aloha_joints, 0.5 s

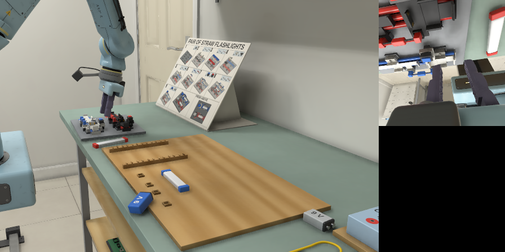R joints -17 36 16 116 -16 48 19, 407 221 76, -25 -1 -97, 4 -100 0, 33. Torso joints 526. Base. Camera 154 -877 333, 42 87 -27, 90 -44 0
[-0.302, 0.631, 0.280, 2.027, -0.284, 0.846, 0.336, 0.46, 0.526, 0.000, 0.000, 0.000]

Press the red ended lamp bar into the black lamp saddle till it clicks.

[-0.231, 0.566, 0.171, 2.285, -0.374, 0.369, 0.323, 0.47, 0.526, 0.000, 0.000, 0.000]
